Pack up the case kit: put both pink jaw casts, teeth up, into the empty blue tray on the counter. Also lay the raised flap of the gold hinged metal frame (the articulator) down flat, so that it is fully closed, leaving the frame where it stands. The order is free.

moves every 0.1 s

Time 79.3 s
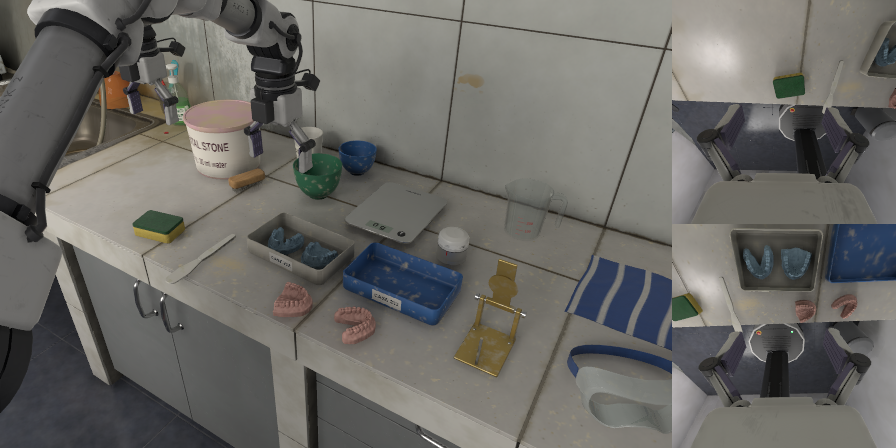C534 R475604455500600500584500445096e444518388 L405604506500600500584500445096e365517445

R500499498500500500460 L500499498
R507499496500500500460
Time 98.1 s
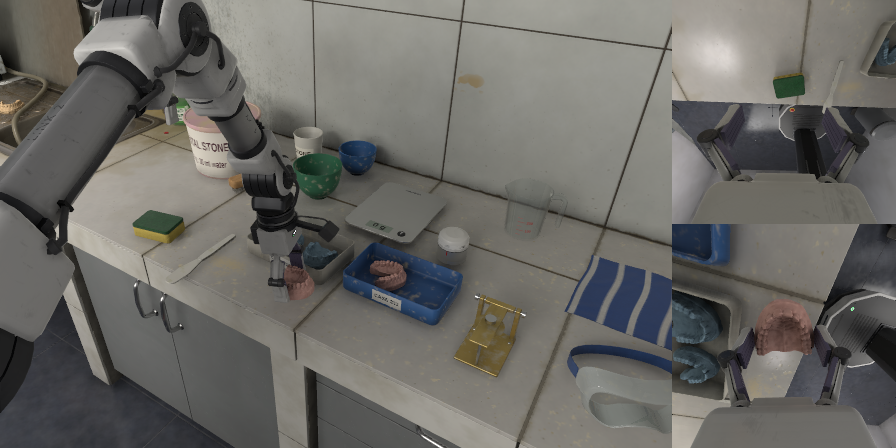C534 R479651432512599497472500404074e450532394 L405604506500600500584500445096e365517445

R544483503500492500500
R556496504500490500500
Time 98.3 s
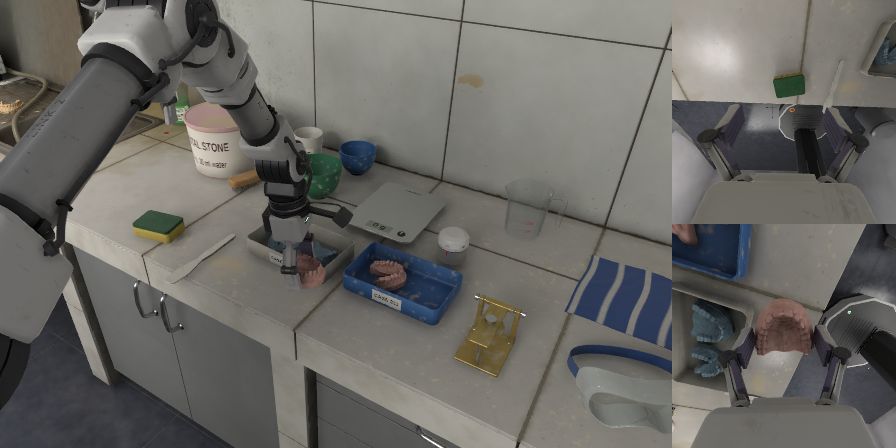C534 R486646433511599497477500403074e456530392 L405604506500600500584500445096e365517445

R560500504500489499500
R560501503500489499500
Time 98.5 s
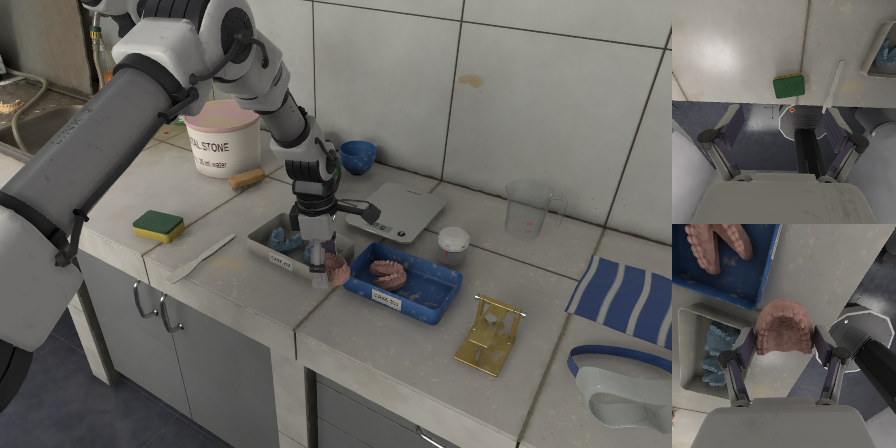C534 R495646434510599498482500402074e465533389 L406604506500600500584500445096e365518445

R560502502501489498500
R558502502501489498500
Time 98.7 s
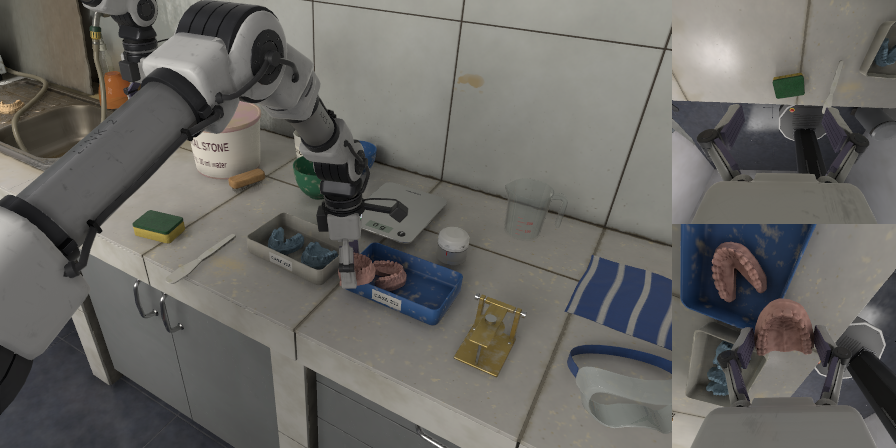C534 R506647434510599499489500401074e472538387 L406604506500600500584500445096e365517445

R557503503501489498500
R557503503500489499500
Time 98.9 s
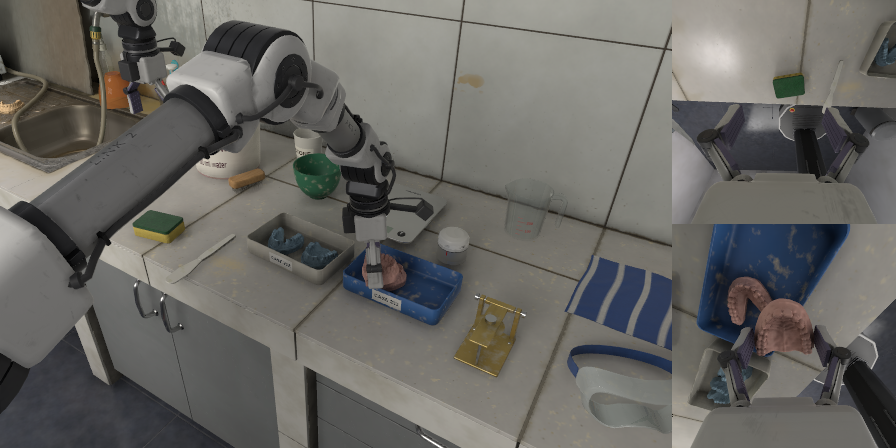C534 R520647435511599500498500400074e479543385 L406604506500600500584500445096e365517445

R556502503500490499500
R549501502501491498500
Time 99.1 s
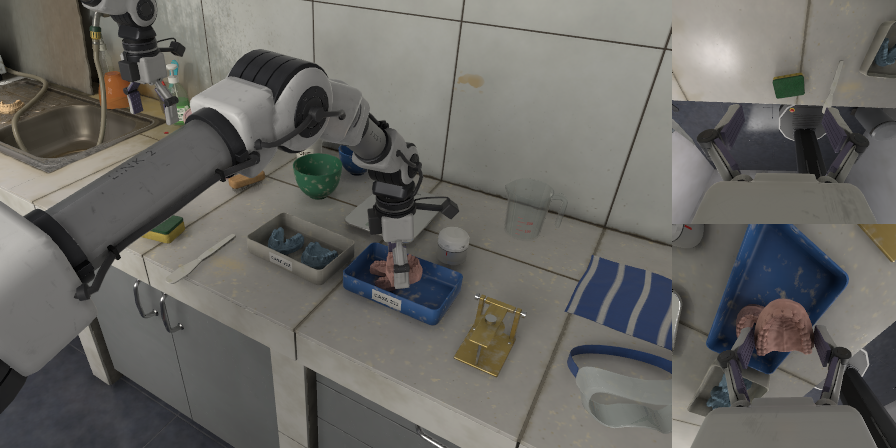C534 R531648436510599500505500400074e484551383 L406604506500600500584500445096e365517445

R537500501501493498500
R521499499
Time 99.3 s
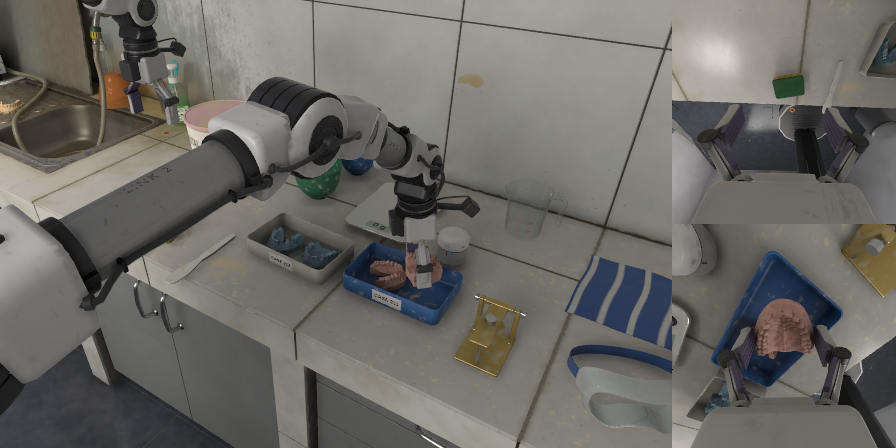C534 R539648436511599502510501401074e487557381 L406604506500600500584500445096e365517445

R508499499
hold
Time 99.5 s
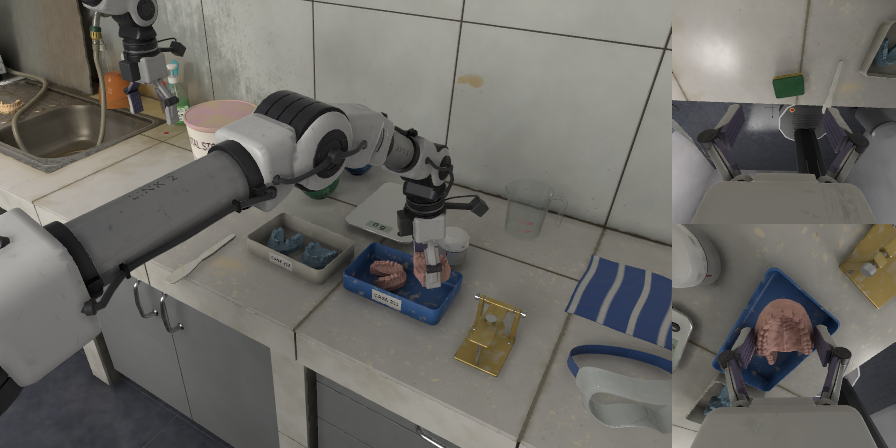C534 R541648436512599502511501401074e488559381 L406604506500600500584500445096e365517445

hold
hold
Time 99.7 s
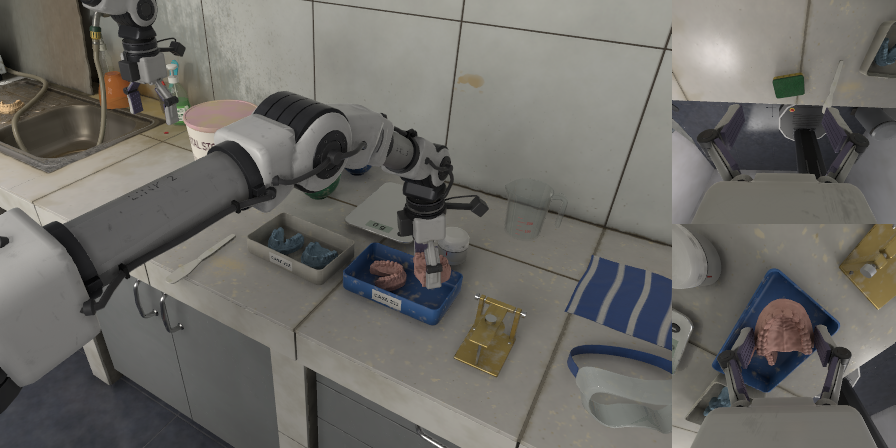C534 R541648436512599502511501401074e488560381 L406604506500600500584500445096e365517445

hold
hold
R498498499
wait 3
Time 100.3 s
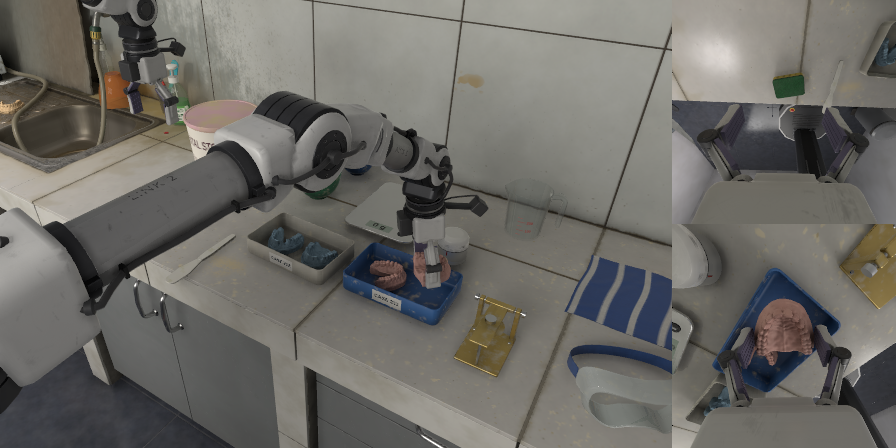C534 R541648437512599502511501401074e488560381 L406604506500600500584500445096e365517445

R498508500
R497517501
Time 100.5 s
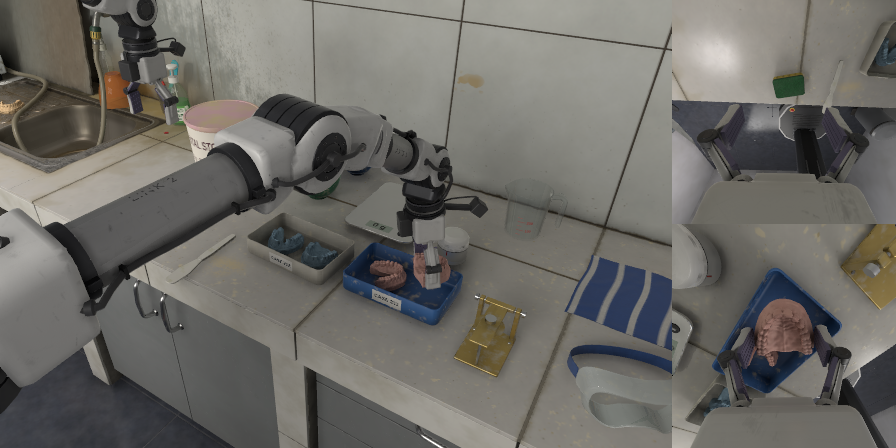C534 R541649437512599502511501401074e488560381 L406604506500600500584500445096e365517445

R497526500
R499526499
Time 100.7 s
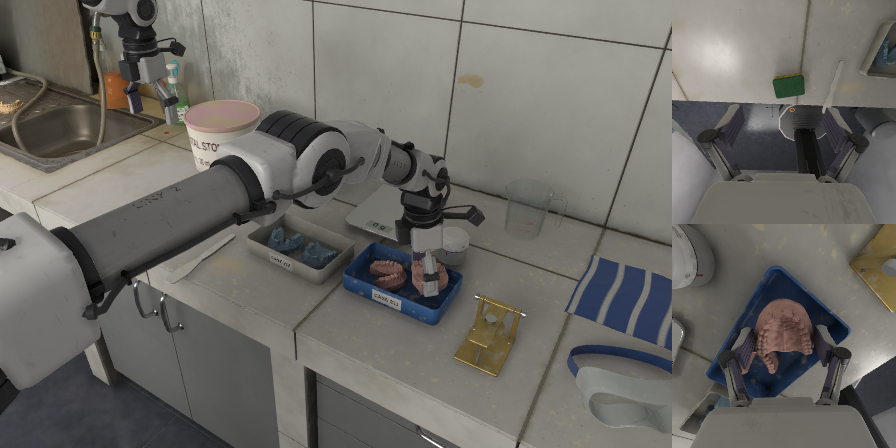C534 R541655437512599502511500401074e487565382 L406604506500600500584500445096e365517445

R499523498
R499516498
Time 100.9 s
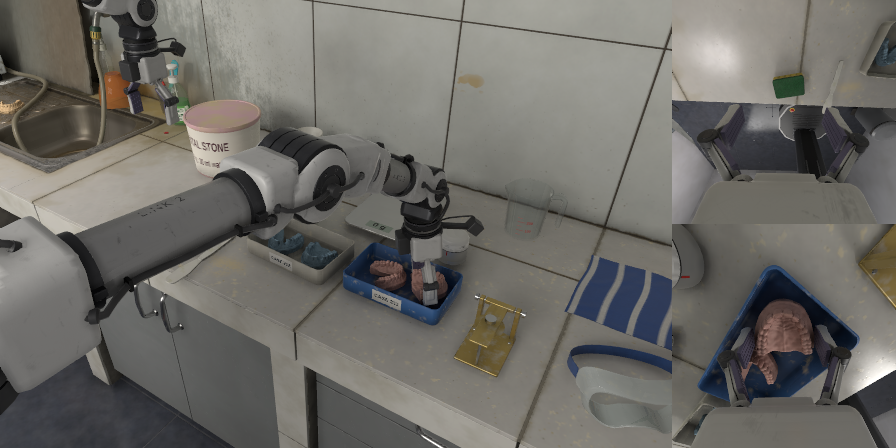C534 R541660437512599502511500401074e487571382 L406604506500600500584500445096e365517445

R499509498
R499504499501500499514
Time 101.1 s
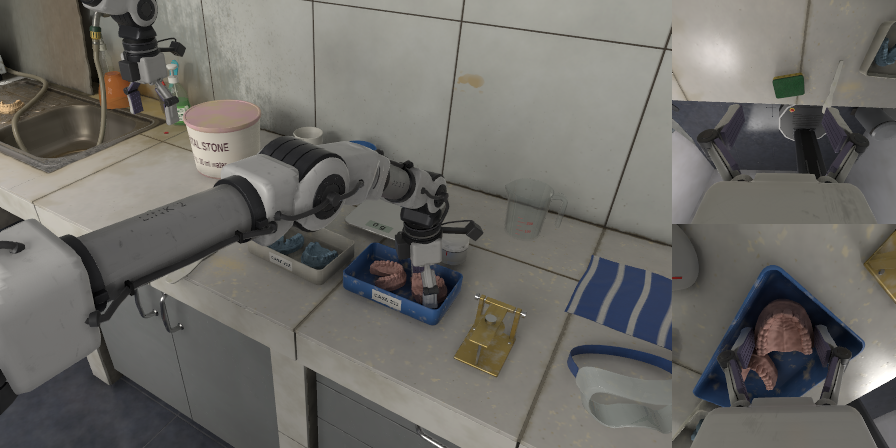C534 R541661437512599502511501401074e487573382 L406604506500600500584500445096e365517445

R498501498500500499508
R498499498
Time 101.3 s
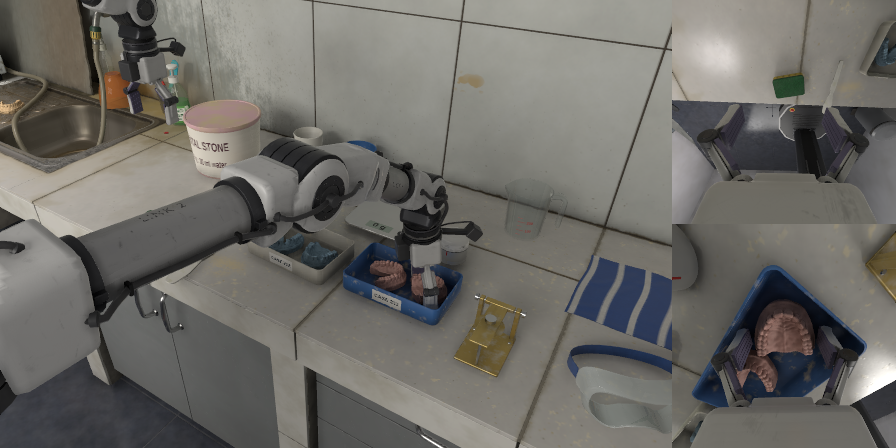C534 R541662437512599502511501401082e487574382 L406604506500600500584500445096e365517445

R498498498500500500500
hold
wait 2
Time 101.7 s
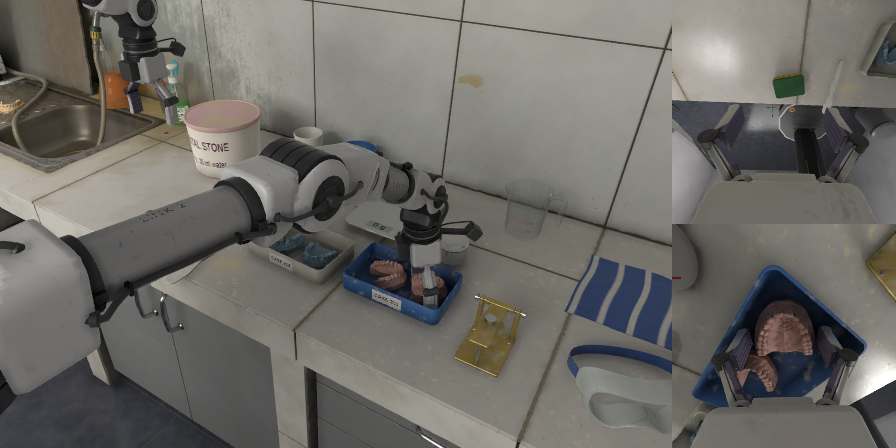C534 R541662437512599502511501401082e487574382 L406604506500600500584500445096e365517445

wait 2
R498498497
hold
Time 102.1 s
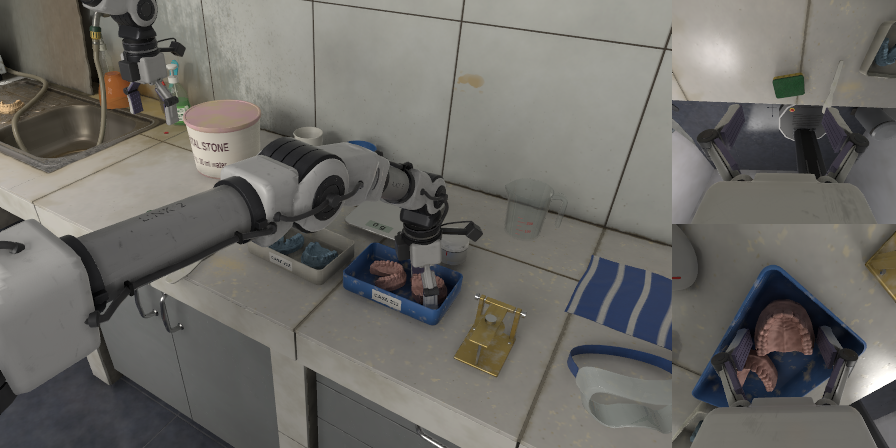C534 R541662437512599502511501401082e487574382 L406604506500600500584500445096e365517445

hold
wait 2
R498485498
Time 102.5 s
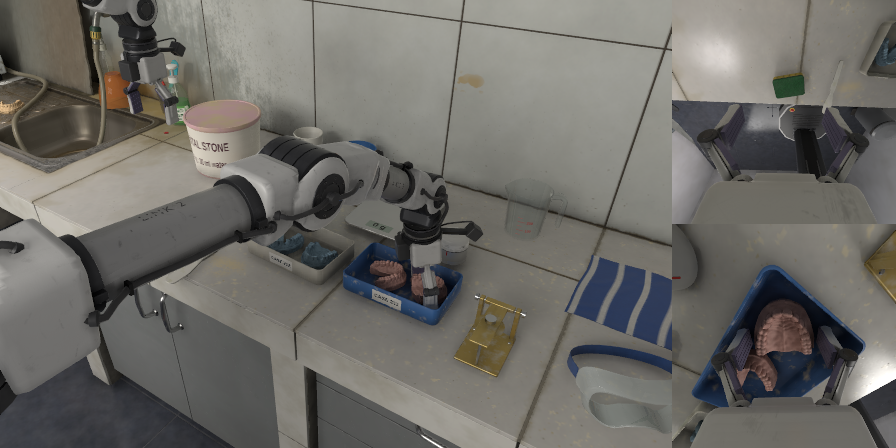C534 R541662437512599502511501401082e487573382 L406604506500600500584500445096e365517445

R497470497
R496452494
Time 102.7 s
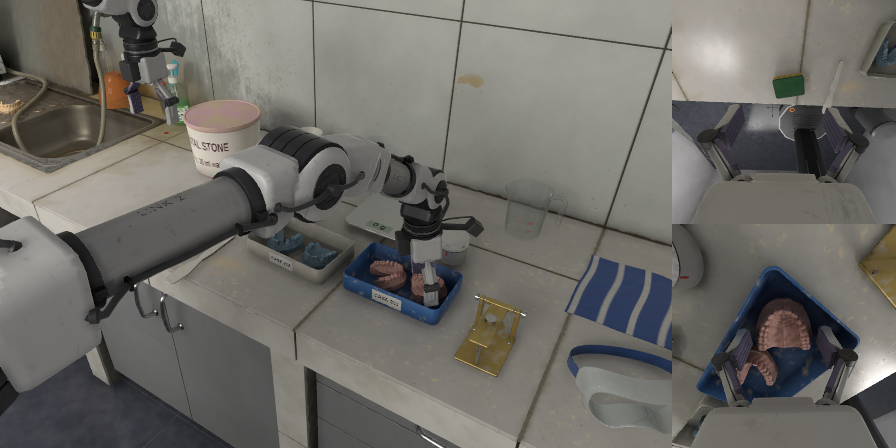C534 R541657437512599502511501401083e488568382 L406604506500600500584500445096e365517445

R494445489500500500514
R490441483
